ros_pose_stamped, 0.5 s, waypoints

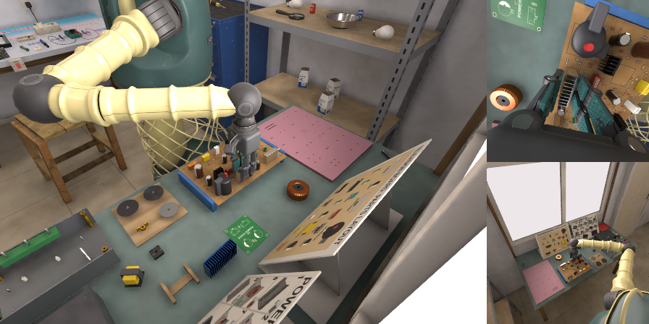R 508 -620 77, 0 1 -100, -84 55 1, 26. Base. Camera 644 -1177 629, -18 71 -68, 97 24 0
pose: {position: {x: 0.5082, y: -0.6203, z: 0.0772}, orientation: {x: -0.476, y: 0.879, z: 0.004, w: 0.001}}
gripper: {position: 0.0265}
base: {forward: 0.0000, left: 0.0000, turn_left: 0.000}

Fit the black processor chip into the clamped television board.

pose: {position: {x: 0.5095, y: -0.6184, z: 0.1100}, orientation: {x: -0.476, y: 0.879, z: 0.004, w: 0.001}}
base: {forward: 0.0000, left: 0.0002, turn_left: 0.000}
